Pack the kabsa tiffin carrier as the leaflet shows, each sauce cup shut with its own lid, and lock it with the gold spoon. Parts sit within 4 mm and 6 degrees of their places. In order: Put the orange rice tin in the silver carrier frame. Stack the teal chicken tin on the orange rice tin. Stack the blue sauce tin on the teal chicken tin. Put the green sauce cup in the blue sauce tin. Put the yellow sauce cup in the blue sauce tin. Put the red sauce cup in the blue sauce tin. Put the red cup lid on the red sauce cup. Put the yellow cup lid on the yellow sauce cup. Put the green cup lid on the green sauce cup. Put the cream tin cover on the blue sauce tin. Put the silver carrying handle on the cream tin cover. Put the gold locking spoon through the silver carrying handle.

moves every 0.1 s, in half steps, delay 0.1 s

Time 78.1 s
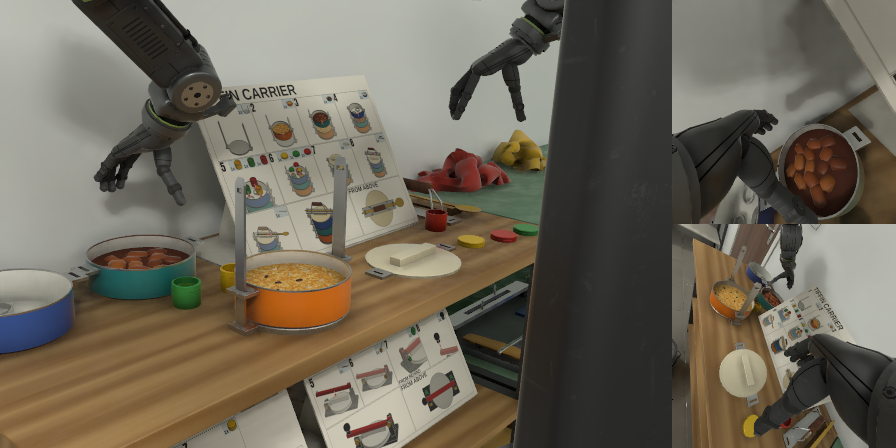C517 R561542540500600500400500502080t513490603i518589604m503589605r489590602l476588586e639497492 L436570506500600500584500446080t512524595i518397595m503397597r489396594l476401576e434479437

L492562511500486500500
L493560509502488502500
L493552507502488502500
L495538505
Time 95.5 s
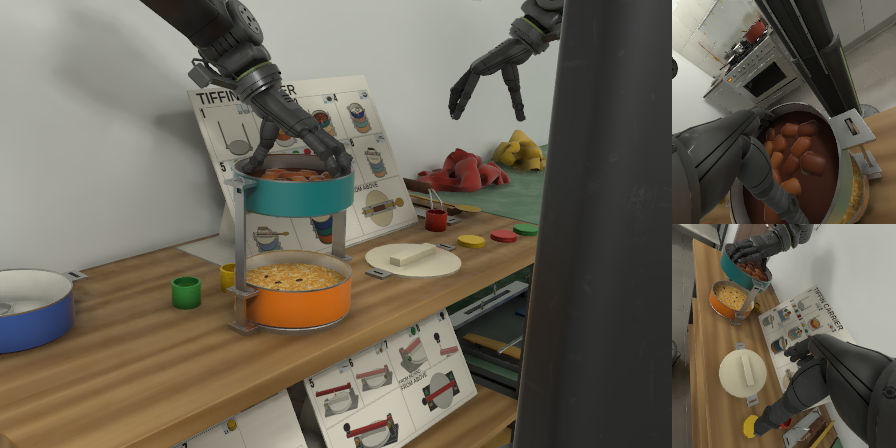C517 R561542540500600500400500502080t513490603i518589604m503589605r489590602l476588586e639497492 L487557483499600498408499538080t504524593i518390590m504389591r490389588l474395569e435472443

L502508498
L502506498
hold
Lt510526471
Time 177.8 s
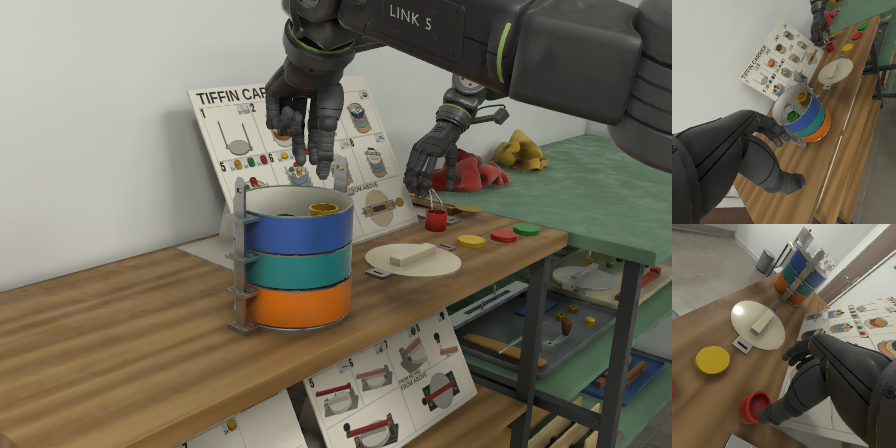C517 R548582578500600499430500429069t513499605i518580605m503580605r490581602l476582589e633515591 L497539432500600500529500404046t513490605i520431605m506431605r492466556l482467550e556509362

R509508523
R507504511
hold
R502500500
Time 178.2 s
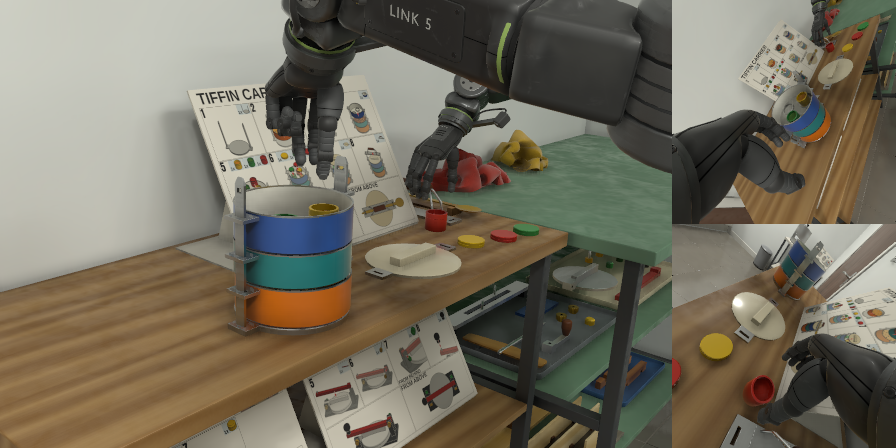C517 R549583582500600500428500430069t513499605i518580605m503580605r490581602l476582589e634515591 L497539432500600500529499404046t513490605i520431605m506431605r492466556l482467550e556509362

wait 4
Rt500498500i500501500m500501500r500499500
Rt500496499i501504500m500503500r500485498l501493502
Rt500493499i502507499m501506500r501462484l503472501
Rt500493499i502507499m502508500r502456463l506453484
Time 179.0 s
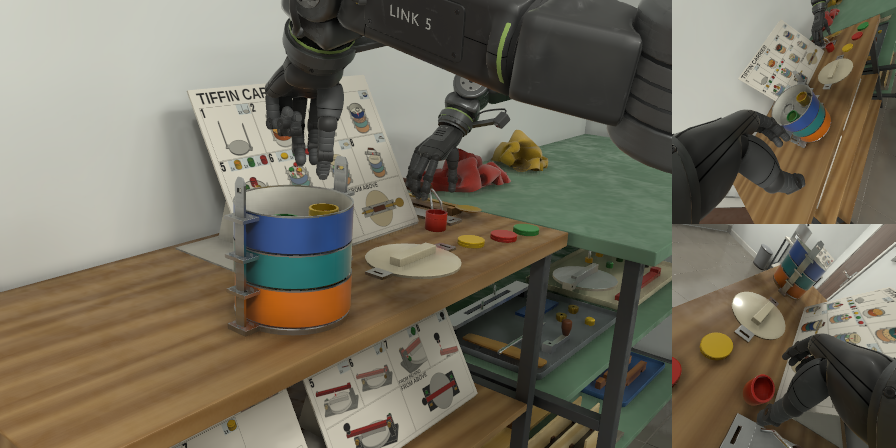C517 R549584583500600500428500430074t513496604i518583605m503582605r490571601l477577591e633515591 L497539432500600499529499404046t513490605i520431605m506431605r492466556l482467550e556509362

Rt500495499r502471458l505460464
Rr501490473l502481463
Rl500498476
Rt500499500r500500498l500501491
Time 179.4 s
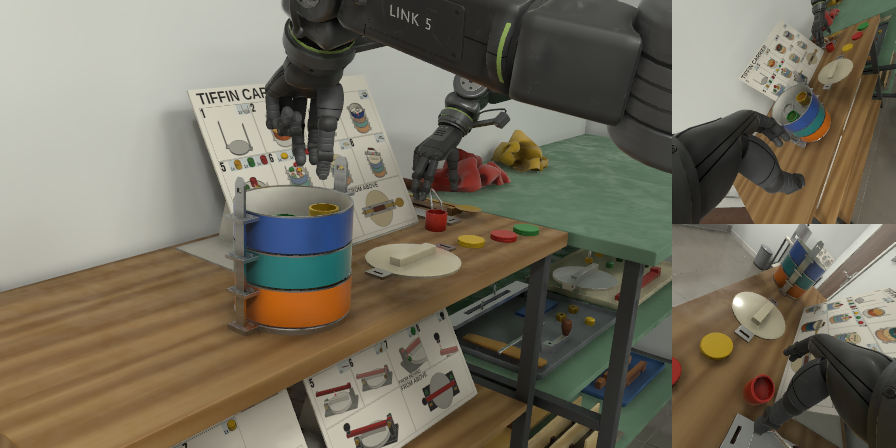C517 R549584583500600500428500430080t513490603i520589604m505589605r492534560l482532556e633515591 L497539432500600499529499404046t513490605i520431605m506431605r492466556l482467550e556509362

Rt500507501i500497501m500497500r500500496
R502500498t500512501i500492501m500492500
R502504498t500513501i500489501m500488500
R502510498i500488500m500488500
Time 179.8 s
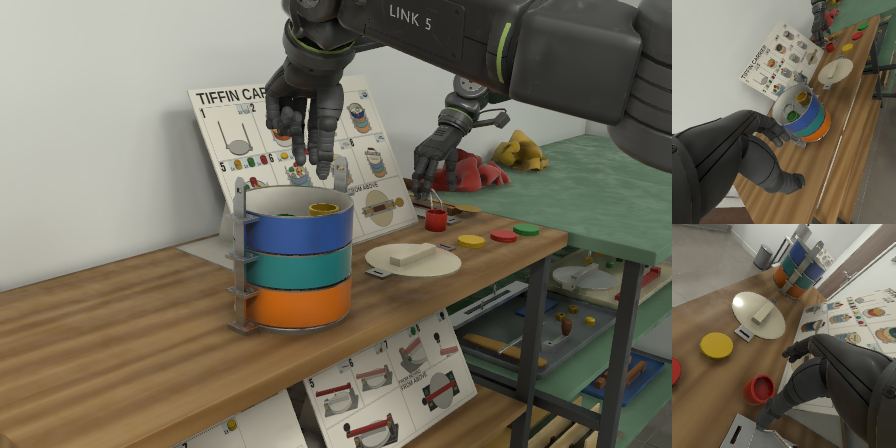C517 R549584583500600500428500430074t513497604i520583606m505584605r492534556l482532551e633515591 L497539432500600499529499404046t513490605i520431605m506431605r492466556l482467550e556509362

R500514498i500496500m500495500
R500520498500502500500t500502499i500496500m500496500
R501522496t500496499m500497500l500500499
R503524496t500514500i500487499m500488498r500500498l501501498
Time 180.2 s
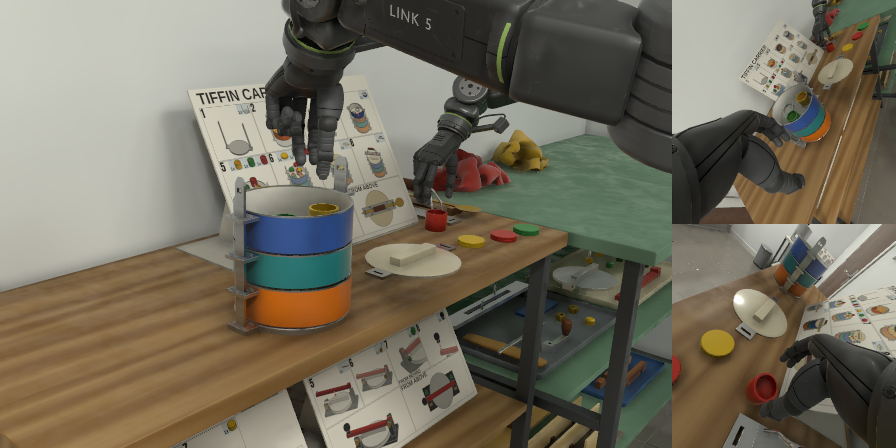C517 R549586583500600500428500430059t513504605i520576606m505576605r492534556l482532551e633517591 L497539432500600499529499404046t513490605i520431605m506431605r492466556l482467550e556509362

R505524497t500501500i500499500m500499500r500501500l501500500
R504524499t501514499i500495500m500494499r500500499l500500499
R502522500t500495499i500506500m500505501r500500501l500500501
R502520500t500495499
